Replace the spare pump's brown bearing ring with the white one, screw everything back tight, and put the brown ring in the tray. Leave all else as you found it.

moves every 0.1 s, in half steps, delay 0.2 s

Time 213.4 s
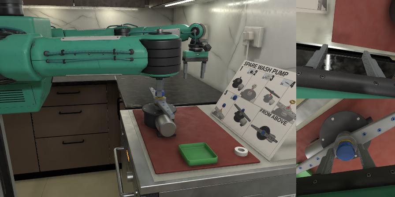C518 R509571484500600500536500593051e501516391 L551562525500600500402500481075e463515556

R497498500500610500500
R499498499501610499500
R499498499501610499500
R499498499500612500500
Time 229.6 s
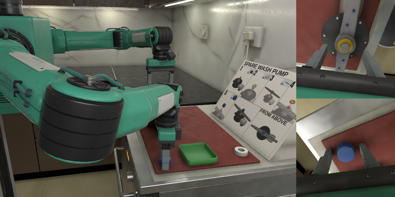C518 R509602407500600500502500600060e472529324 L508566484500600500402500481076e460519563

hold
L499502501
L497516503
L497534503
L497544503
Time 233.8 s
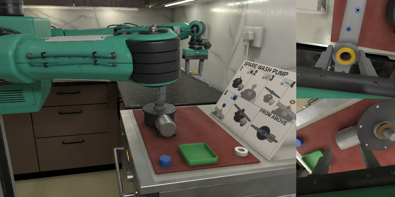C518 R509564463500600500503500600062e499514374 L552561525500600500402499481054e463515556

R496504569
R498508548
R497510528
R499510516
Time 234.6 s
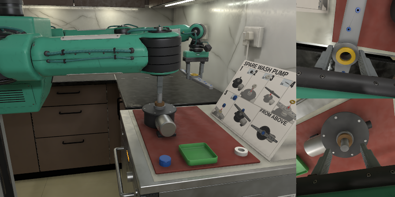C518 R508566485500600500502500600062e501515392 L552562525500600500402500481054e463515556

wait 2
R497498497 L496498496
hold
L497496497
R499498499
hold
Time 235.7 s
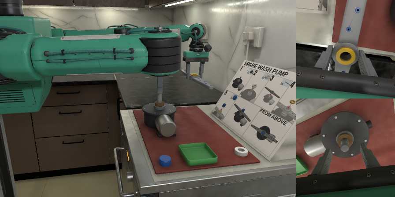C518 R508568484500600500502500600062e501516392 L552562525500600500402500481054e464515556

R499540496
R497540500
R496536499
R497526500
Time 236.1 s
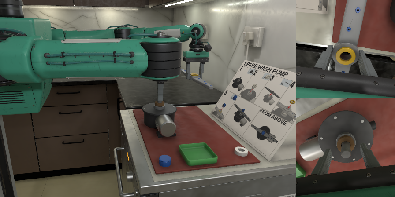C518 R509576484500600500502500600062e501519391 L552562525500600500402500481054e464516555

R499518499
R499508499
R499502499
hold
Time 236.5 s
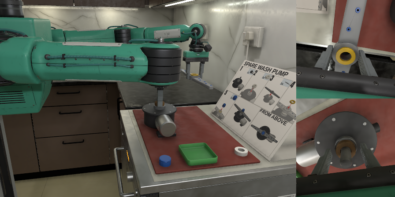C518 R509581484500600500502500600062e501522391 L552562525500600500402500481054e464516555

R497498500500500500460
R497498500500500500460
R499498499500500500460
R499498499500500500460
hold
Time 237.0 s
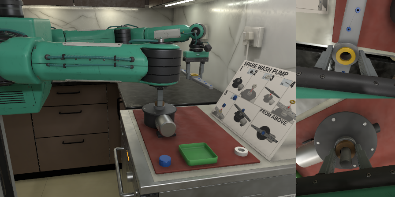C518 R509581484500600500502500600040e501522391 L552562525500600500402500481054e464516555

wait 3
R497480497
R497462497
R497450497
R500448497
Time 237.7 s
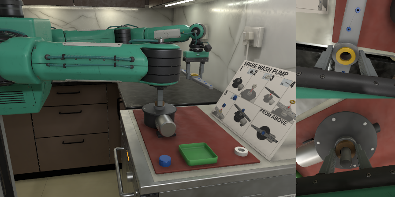C518 R509579484500600500502500600040e501520391 L552562525500600500402500481054e464516555

R500444497
R500448492
R508458469
R518474445
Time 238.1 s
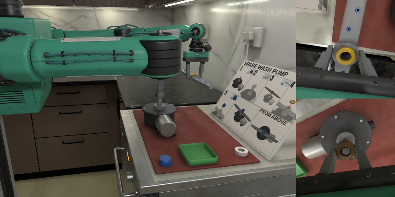C518 R509568484500600500502500600040e501514390 L552562525500600500402500481054e464516555

R530488418
R540496396
R546502385
R546508385
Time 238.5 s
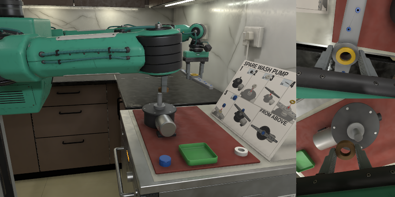C518 R514563470500600500502500600040e499514375 L552562525500600500402500481054e464516555

R544514386e474506415
R544520389
R543526391
R540534391
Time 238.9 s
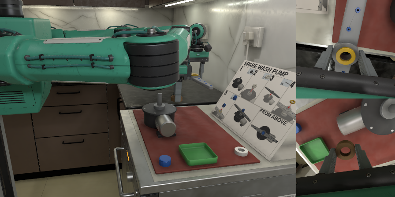C518 R525566446500600500502500600040e493515355 L552562525500600500402500481054e464515556

R536544398
R530554412
R523558436
R515556462
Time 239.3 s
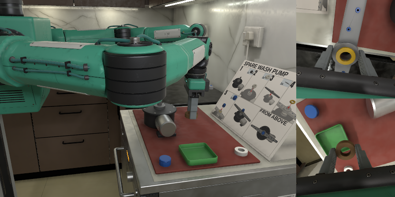C518 R534575423499600500502500600040e486521341 L552562525500600500402500481054e464515556

R508546483
R501532496
R497516500
hold
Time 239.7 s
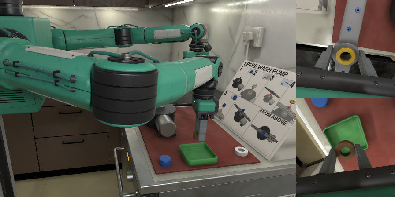C518 R537586416499600500502500600040e485525339 L552562525500600500402500481054e464515555

hold
R497496503
hold
hold
R497496503
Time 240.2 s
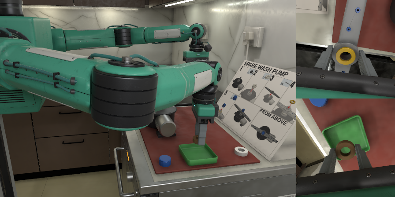C518 R537587416500600500502500600040e484525339 L552562525500600500402500481054e464515555

R497496506
hold
hold
hold
R494518503e504504507
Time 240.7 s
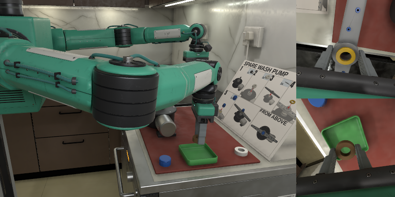C518 R537587416500600500502500600040e485525339 L552562525500600500402500481054e464515555

R492540506e504508507
R494550506e506520511
R497548503
R497540503
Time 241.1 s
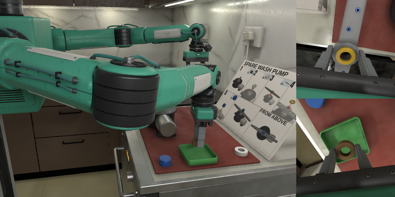C518 R536593417500600500503500600040e485527340 L552562525500600500402500481054e464516555

R497528503499500499515
R497512503500500500514
hold
hold
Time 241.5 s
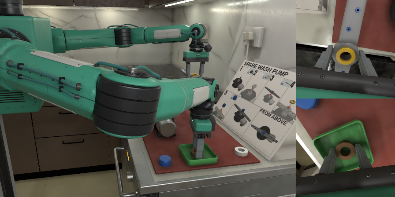C518 R536601417500600500503500600055e485530341 L552562525500600500402500481054e464515555

hold
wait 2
R499480501
R501462501
R516450504
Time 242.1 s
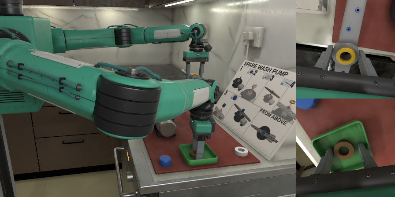C518 R536601417499600500503500600054e485529341 L552562525500600500402500481054e464515555

R534450505500500500510
R568458511
R599468513
R615482515
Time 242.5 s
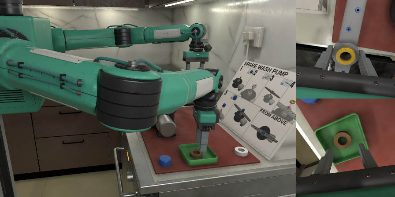C518 R542591418499600500502500600064e488526345 L552562525500600500402500481054e464515555

R615494512
R595506509
R572514509
R544518507499500496500
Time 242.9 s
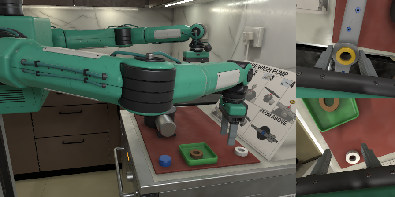C518 R566589421498600500503500600064e496526362 L552562525500600500402500481054e464515556

R521520504
R507512499
R500504500
hold
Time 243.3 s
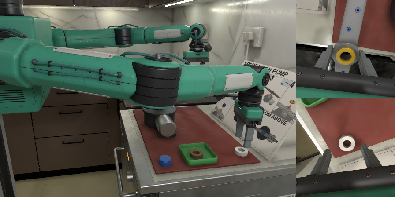C518 R575593422499600500502500600064e498528369 L552562525500600500402500481054e463515556

hold
R496512504
R494526506
R494534506
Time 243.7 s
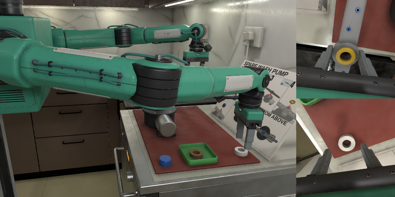C518 R575593422500600500502500600064e498529370 L552562525500600500402500481054e463515556

R496530504
R497524503
R497516500
R497506500
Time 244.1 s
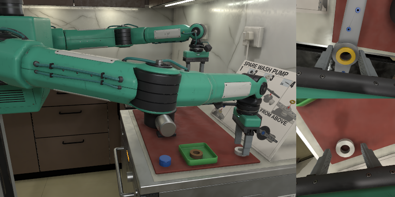C518 R575601423500600500502500600064e498532371 L552562525500600500402500481054e463515556

hold
R497498500500500500460
R496498501500500500460
R496498501500500500460
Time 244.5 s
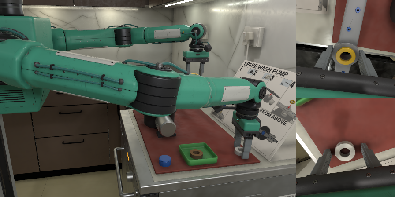C518 R575602423500600500502500600063e498533371 L552562525500600500402500481054e463515556

R497498500500500500490
R497498500500500500490
R497498500500500500490
hold
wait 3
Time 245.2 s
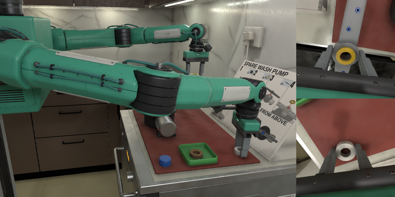C518 R575602423500600500502500600041e498533371 L552562525500600500402500481054e463515556

hold
hold
R496498499
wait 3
R497476500
R496452504
R482422516
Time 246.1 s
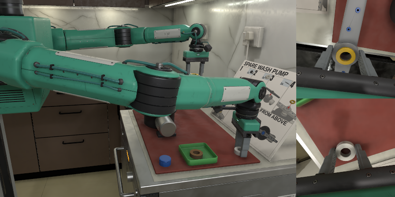C518 R574602423500600500502500600041e498532371 L552562525500600500402500481054e463515556

R464404531
R445398550e500448492
R430408566e501452499
R416422577e503470506
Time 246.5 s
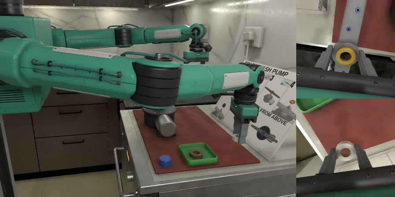C518 R570585428500600500502500600041e498523367 L552562525500600500402500481054e463516556

R407434586e503476514
R403450587e504478521
R403458587e507486530
R403466587e509492537
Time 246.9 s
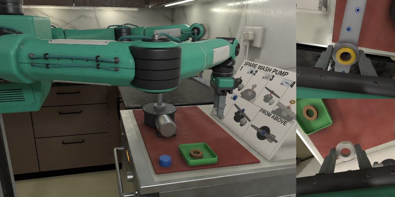C518 R552570444501600500502500600041e498516368 L552562525500600500402500481054e464515556

R402472591e510490547
R399480591e510490555
R400482593e510490564
R407492586
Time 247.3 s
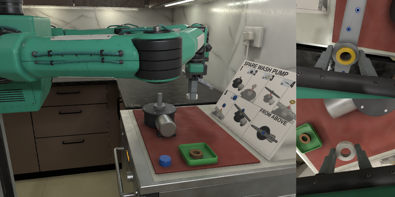C518 R532564462500600500502500600041e499513376 L552562525500600500402500481054e464515556

R417500576
R434508559
R451512544
R473518524
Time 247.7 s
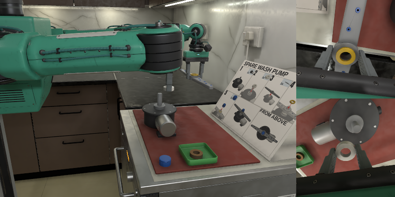C518 R513563480500600499502501600041e501513389 L552562525500600500402500481054e464515556

R489518509
R496510499
hold
R499498499
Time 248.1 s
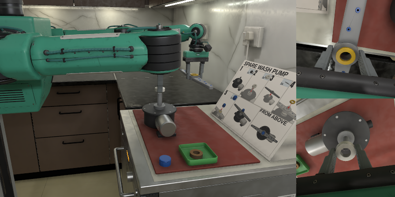C518 R508566484500600499502501600041e501514391 L552562525500600500402500481054e464515555

hold
hold
R497500500
R499502501
R499506501
